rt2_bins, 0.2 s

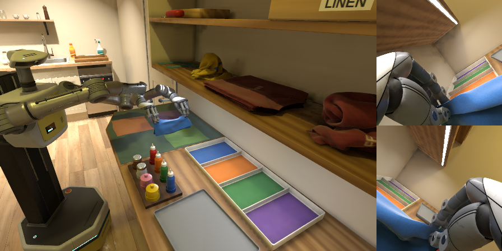R 673 91 152, 38 -50 -78, 47 -62 63, 0, tips 18 45 134, 25 59 135, 7 58 135, -11 47 60. L 845 190 153, 40 -49 -77, -49 60 -63, 0, tips 18 -44 133, 25 -59 135, 7 -58 135, -11 -46 60. Base. Camera 886 -1000 699, -1 89 -46, 100 3 2

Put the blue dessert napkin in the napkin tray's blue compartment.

0 129 127 127 128 128 128 255 128 128 128 128 128 128 128 128 128 128 128 128 129 127 127 128 128 128 255 128 128 128 128 128 128 128 128 128 128 128 128 147 115 128
